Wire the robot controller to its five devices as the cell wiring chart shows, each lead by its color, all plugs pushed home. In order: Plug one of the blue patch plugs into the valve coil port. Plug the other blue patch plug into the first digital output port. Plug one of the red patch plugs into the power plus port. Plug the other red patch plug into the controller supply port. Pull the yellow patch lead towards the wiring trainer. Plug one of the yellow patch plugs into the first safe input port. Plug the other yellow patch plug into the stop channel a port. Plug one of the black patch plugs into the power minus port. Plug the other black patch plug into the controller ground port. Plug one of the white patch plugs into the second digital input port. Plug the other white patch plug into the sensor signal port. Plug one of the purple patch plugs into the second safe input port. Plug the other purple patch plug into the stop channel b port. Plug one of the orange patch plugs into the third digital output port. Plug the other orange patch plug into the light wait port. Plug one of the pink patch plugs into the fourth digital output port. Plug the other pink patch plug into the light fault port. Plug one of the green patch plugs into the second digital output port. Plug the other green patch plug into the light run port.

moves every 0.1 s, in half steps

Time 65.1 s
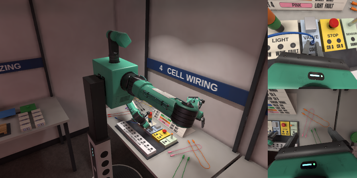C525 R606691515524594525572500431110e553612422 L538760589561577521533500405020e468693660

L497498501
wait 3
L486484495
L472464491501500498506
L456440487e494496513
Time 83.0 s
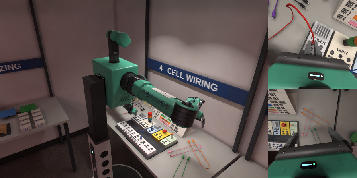C525 R606691515524594525572500431110e553612422 L501755643537582544576500435011e445668694

L497512501
L499508502
L499506502
hold
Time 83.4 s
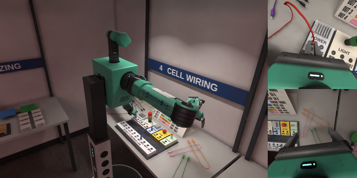C525 R606691515524594525572500431110e553612422 L501757643537582544576500435011e445669693

hold
hold
L499504502
L499508502
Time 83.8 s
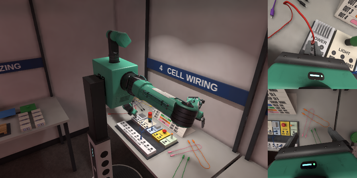C525 R606691515524594525572500431110e553612422 L501758643537582544576500435011e445669693

L497512501
L497516501
L497518501
L497518501
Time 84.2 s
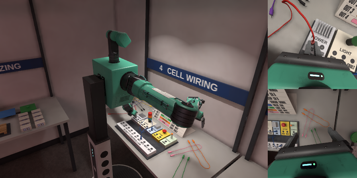C525 R606691515524594525572500431110e553612422 L501759643538581545576500435011e444670692

hold
L497512501496502502514
L497508501496502502508
L499500502
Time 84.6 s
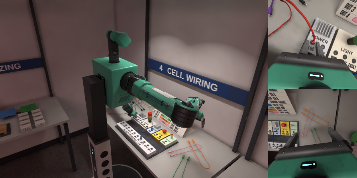C525 R606691515524594525572500431110e553612422 L501761643538581544576500435021e444671692

Le507492504
hold
hold
hold
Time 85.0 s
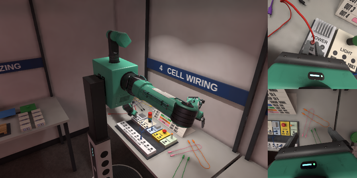C525 R606691515524594525572500431110e553612422 L501760643538582544576500435019e445670693

hold
hold
L493482493
L484462484500500500507
L476442474e496492507
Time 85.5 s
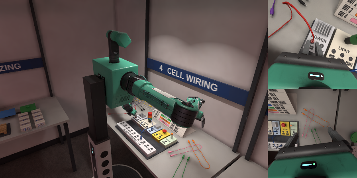C525 R606691515524594525572500431110e553612422 L500756642538582543576500435027e444669693

L467428470501500503500e499488509
L450426485500504517500e493474517
L436434510501508534500e487458527
L431458528501512549500e489448531
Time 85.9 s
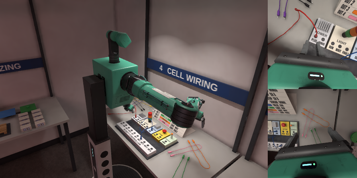C525 R606691515524594525572500431110e553612422 L490741639528586543573510432026e442664697

L430480540497516561500e494446530
L431498545492518565500e492448526
L433508546490518565500e494454523
L433516546485520565500e498458518
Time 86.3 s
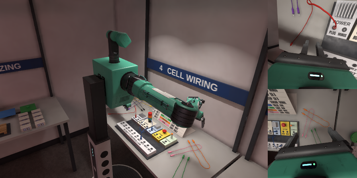C525 R606691515524594525572500431110e553612422 L475739648491592538552537423026e440653703

L435522546479518563500
L437526547475518563500
L440530546471516560500
L440528546470516559500
